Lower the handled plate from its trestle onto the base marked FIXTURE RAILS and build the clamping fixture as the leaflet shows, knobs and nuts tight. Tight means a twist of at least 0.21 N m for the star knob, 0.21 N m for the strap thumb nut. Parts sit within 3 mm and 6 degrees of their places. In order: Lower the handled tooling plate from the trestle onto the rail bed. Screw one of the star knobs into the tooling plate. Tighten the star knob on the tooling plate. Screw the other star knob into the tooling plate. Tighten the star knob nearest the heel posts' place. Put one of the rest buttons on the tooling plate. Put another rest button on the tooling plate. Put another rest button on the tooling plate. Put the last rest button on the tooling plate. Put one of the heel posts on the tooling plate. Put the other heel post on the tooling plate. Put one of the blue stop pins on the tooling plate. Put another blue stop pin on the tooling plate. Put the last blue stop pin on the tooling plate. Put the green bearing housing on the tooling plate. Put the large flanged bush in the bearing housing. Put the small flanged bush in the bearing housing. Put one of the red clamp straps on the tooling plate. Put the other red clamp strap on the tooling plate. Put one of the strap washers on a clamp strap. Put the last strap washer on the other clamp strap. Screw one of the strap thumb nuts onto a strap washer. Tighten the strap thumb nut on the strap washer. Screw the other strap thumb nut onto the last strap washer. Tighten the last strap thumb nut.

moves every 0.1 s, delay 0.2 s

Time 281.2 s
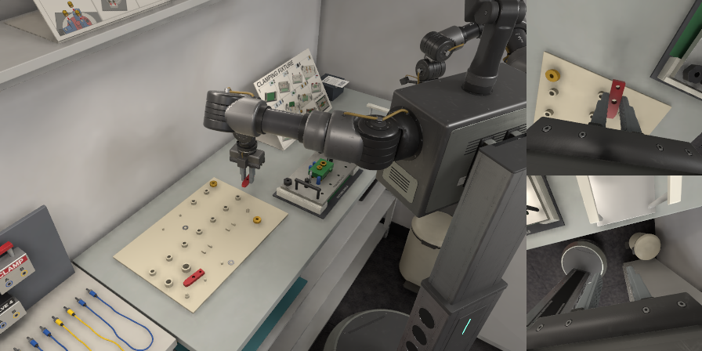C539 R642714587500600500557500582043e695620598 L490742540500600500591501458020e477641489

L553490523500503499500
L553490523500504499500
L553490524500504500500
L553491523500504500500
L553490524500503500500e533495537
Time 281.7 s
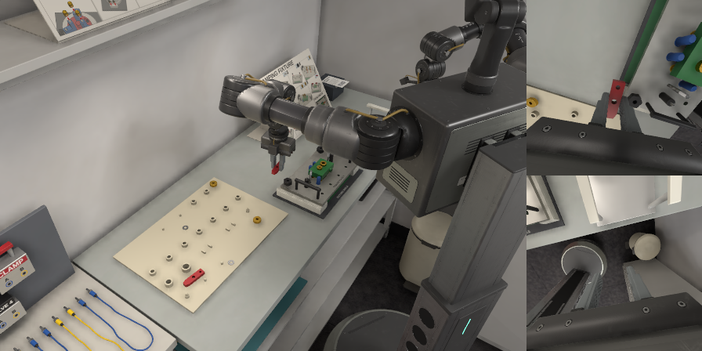C539 R642714587500600500557500582043e695620598 L516737552500600500588500452020e486640506

L553490523500504500500e535493536
L552490523500504500500
L552490523500504499500
L550492522500503499500e543488530
L542493519500503500500e539487525
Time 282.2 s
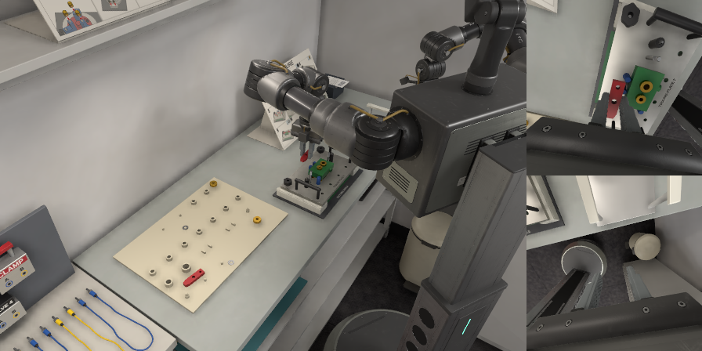C539 R642714587500600500557500582043e696620598 L542733563500600500584500446020e503638524

L533496515e533492519
L520502508
L508508503
L501507500
L499503500
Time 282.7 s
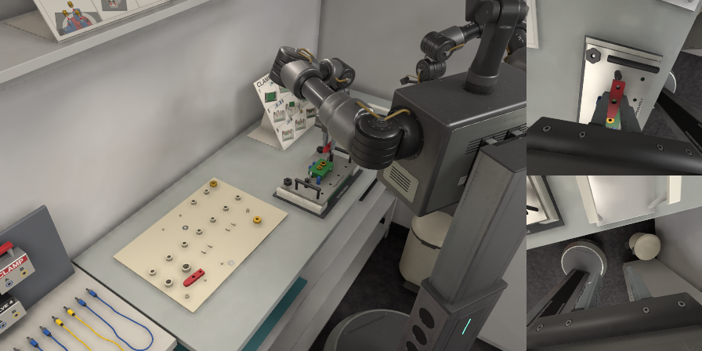C539 R642715587500600500557500582043e695620598 L561731572500600500582500443020e520635536

hold
hold
L501504500500501500500
L500508500
L500510499
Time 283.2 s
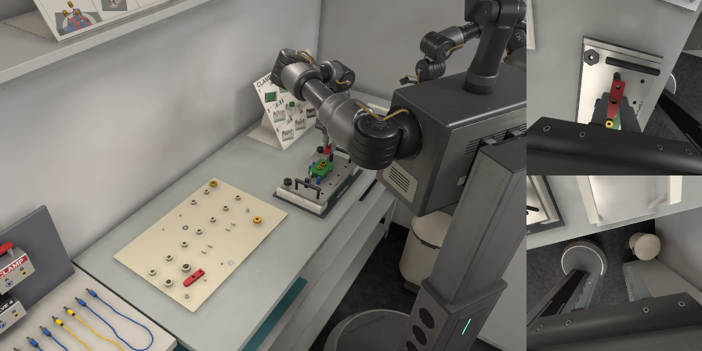C539 R642714587500600500557500582043e695620598 L562732572500600500582500443020e521637536

L500508499501500500500
L500505500
hold
hold
hold
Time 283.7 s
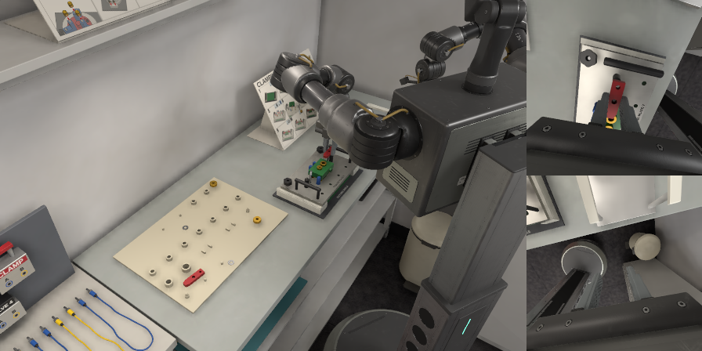C539 R642715587500600500557500582043e695620598 L562736572500600501582500442020e521639536

hold
L500503499
L500506499
L500508499
L500507500
hold
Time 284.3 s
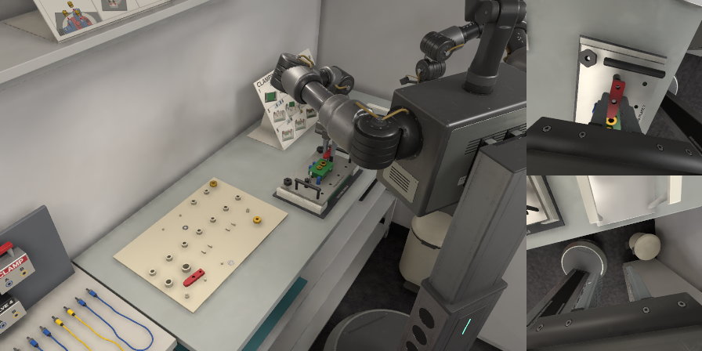C539 R642714587500600500557500582043e695620598 L562738572500600501582500442020e521640536

L500501500
hold
hold
L500502500
L500504500500500500515
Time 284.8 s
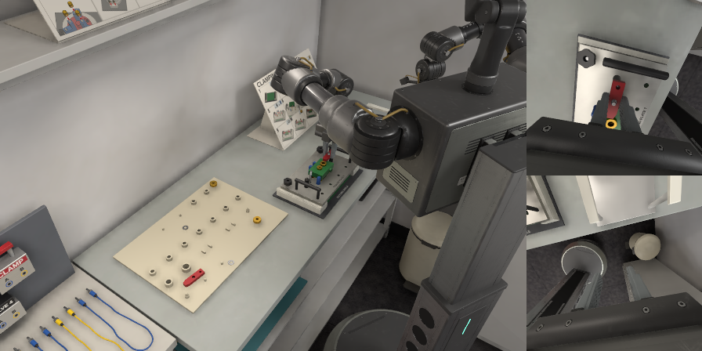C539 R642715587500600500557500582043e695620598 L562740572500600501582500442020e521642536

L500504500500500500508
hold
hold
hold
hold
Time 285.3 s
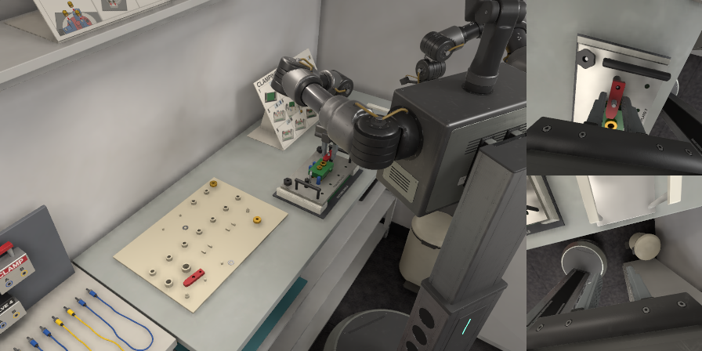C539 R642714587500600500557500582043e695620598 L562741572500600501582500442031e521643536

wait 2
L500491499
L498483498500499500504
L491478490500493500500
L482482480500486500500
L472488469500478500497
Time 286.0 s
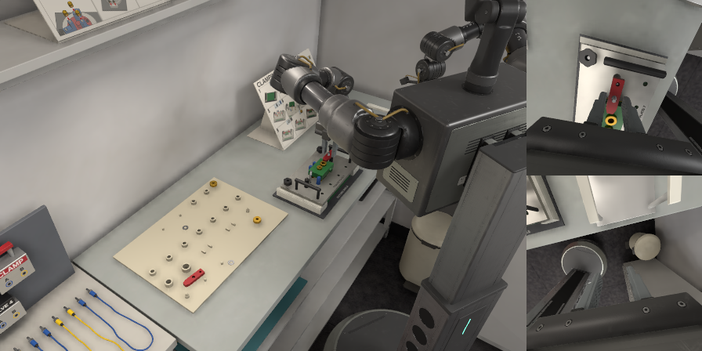C539 R642715587500600500557500582043e695620598 L561737571500600501582500443032e521640536

L464495461500473500500
L460499456499470500500
L460500455499469500500e456500463
L461500456499469500500e459498461
L460501455499469500500
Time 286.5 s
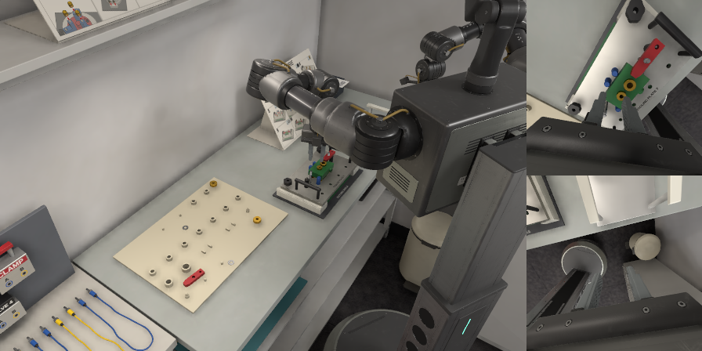C539 R642714587500600500557500582043e696620598 L546733554500600501598500482029e503638524

L461502456500470500500
L460505455500470500500
L460505455500469500500
L460506455499469500500
L461506455499470500500
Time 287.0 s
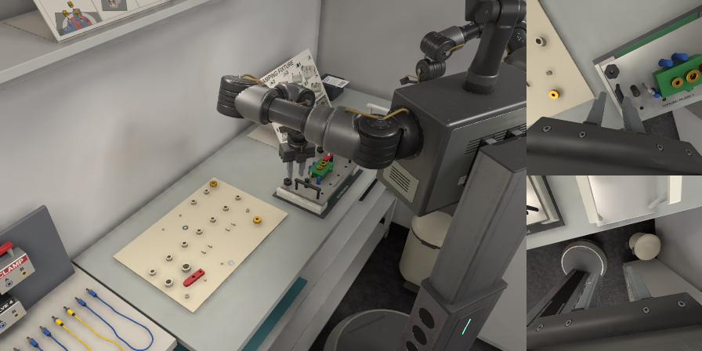C539 R642715587500600500557500582043e696620598 L526734532500600501594500534029e484639502

L460506455499470500500e478503439
L461506456500470500500e483501438
L460506456500469500500
L461506456500470500500
L460506455500470500500
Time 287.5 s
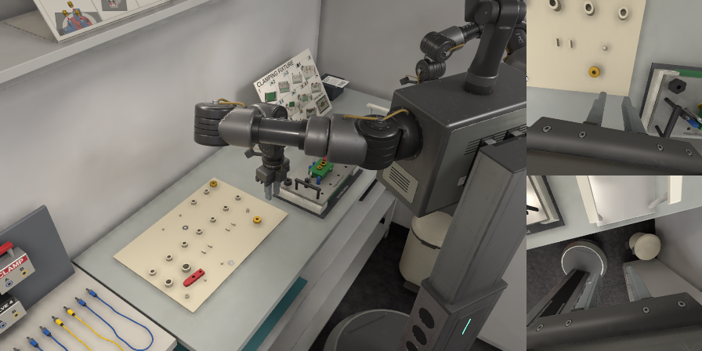C539 R642715587500600500557500582043e696620598 L506737510500600500564500577029e471642472

L461506456500469500500
L461505456499469500500
L461505456499469500500
L460506456500470501500
L461506456500470501500
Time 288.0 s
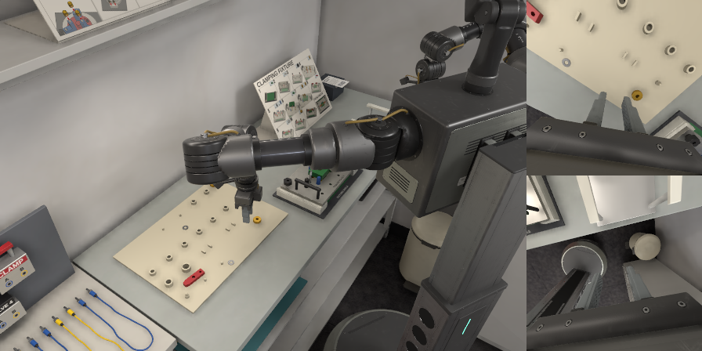C539 R642714587500600500557500582043e696620598 L487740488501600500516500599029e470643439

L460506455500469501500
L461505456500470500500
L460506456500470500500
L461506457500470500500e513503474
L462506457499470501500
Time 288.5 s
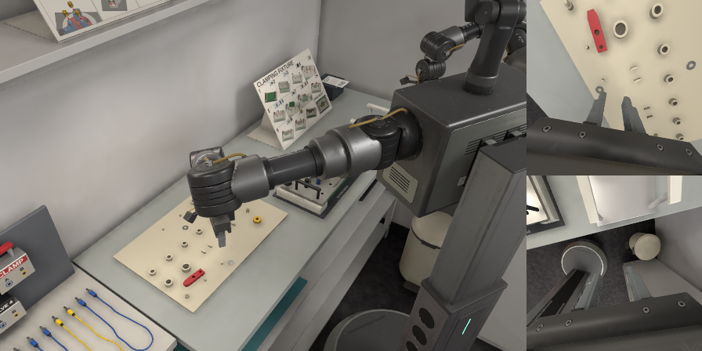C539 R642714587500600500557500582043e696620598 L467743466500600500464500593029e476644416

L467507463500475501500
L473510469500481500500
L484512482500489500500
L492512492
L498509499
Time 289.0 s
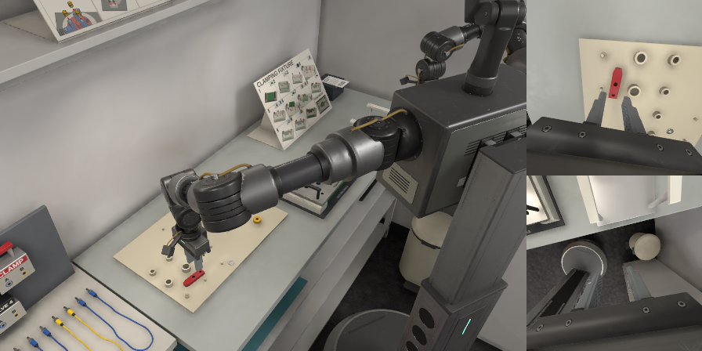C539 R642714587500600500557500582043e696620598 L450747448501600500428500570029e481645406

hold
hold
hold
hold
hold
